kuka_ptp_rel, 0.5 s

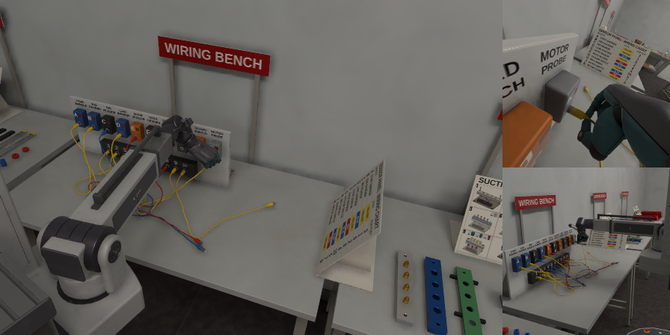R joints -22 92 101 -39 -81 103, 689 132 159, 28 9 -96, 29 -96 0, 0, tips 17 39 103, 20 54 103, 7 32 70, -8 28 64, -17 31 57. Torso joints 680. Base. Camera -261 -678 1047, 68 44 -58, 58 -81 6

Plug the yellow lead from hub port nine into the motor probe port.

PTP_REL {A1 -0.06, A2 -0.12, A3 0.6, A4 -0.01, A5 0.03, A6 0.11}
GRIP(0.2)
